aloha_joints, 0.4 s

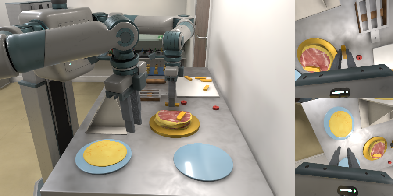R joints 97 55 -88 102 -79 91 -133, 595 -318 131, 0 14 -99, 0 99 14, 28. L joints 89 24 -91 106 -92 89 -81, 559 53 33, 0 0 -100, -28 96 0, 18. Torso joints 654. Camera 913 -831 478, -43 81 -41, 89 46 -2
[1.555, 0.417, -1.594, 1.850, -1.600, 1.545, -1.420, 0.14, 1.700, 0.968, -1.537, 1.776, -1.374, 1.587, -2.319, 0.22, 0.654]

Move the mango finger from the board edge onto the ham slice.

[1.644, 0.375, -1.533, 1.800, -1.497, 1.617, -1.308, 0.11, 1.700, 0.968, -1.537, 1.775, -1.374, 1.587, -2.319, 0.22, 0.654]
